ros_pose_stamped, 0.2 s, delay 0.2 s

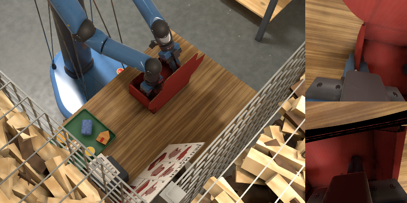R 515 -82 795, 1 0 -100, -1 -100 0, 0. L 519 89 819, 53 -1 -85, -1 -100 1, 13. Base. Camera 1129 -846 2503, -30 38 -87, 74 67 4
right_pose: {position: {x: 0.5147, y: -0.0820, z: 0.7948}, orientation: {x: 1.000, y: -0.005, z: 0.004, w: 0.001}}
right_gripper: {position: 0.0000}
left_pose: {position: {x: 0.5186, y: 0.0887, z: 0.8195}, orientation: {x: 0.961, y: -0.006, z: 0.276, w: 0.005}}
left_gripper: {position: 0.0125}
base: {forward: 0.0000, left: 0.0000, turn_left: 0.000}

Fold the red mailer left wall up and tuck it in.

right_pose: {position: {x: 0.5135, y: -0.0817, z: 0.7825}, orientation: {x: 1.000, y: -0.005, z: 0.002, w: 0.000}}
left_pose: {position: {x: 0.5216, y: 0.0903, z: 0.8181}, orientation: {x: 0.961, y: -0.001, z: 0.275, w: 0.005}}
left_gripper: {position: 0.0000}
